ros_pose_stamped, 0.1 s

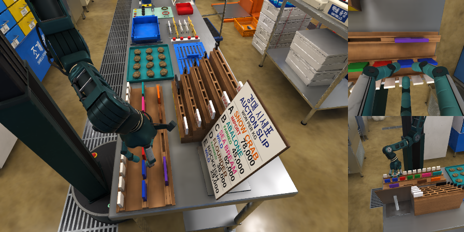R 164 -385 901, -6 -14 -99, -80 -59 13, 29, tips 0 -23 153, 20 11 152, -20 11 152. Base. Camera 115 -682 1411, 31 58 -75, 87 -49 -3
pose: {position: {x: 0.1636, y: -0.3850, z: 0.9011}, orientation: {x: 0.892, y: -0.446, z: 0.005, w: 0.074}}
gripper: {position: 0.0288}
thumb: {thumb_x: 0.0000, thumb_y: -0.0225, thumb_z: 0.1526}
index: {index_x: 0.0196, index_y: 0.0113, index_z: 0.1521}
middle: {middle_x: -0.0198, middle_y: 0.0114, middle_z: 0.1523}
base: {forward: 0.0000, left: 0.0000, turn_left: 0.000}

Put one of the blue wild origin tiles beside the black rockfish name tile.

pose: {position: {x: 0.1559, y: -0.3914, z: 0.8916}, orientation: {x: 0.892, y: -0.446, z: 0.003, w: 0.077}}
gripper: {position: 0.0290}
thumb: {thumb_x: 0.0000, thumb_y: -0.0228, thumb_z: 0.1518}
index: {index_x: 0.0198, index_y: 0.0113, index_z: 0.1521}
middle: {middle_x: -0.0198, middle_y: 0.0117, middle_z: 0.1522}
base: {forward: 0.0001, left: 0.0000, turn_left: 0.000}
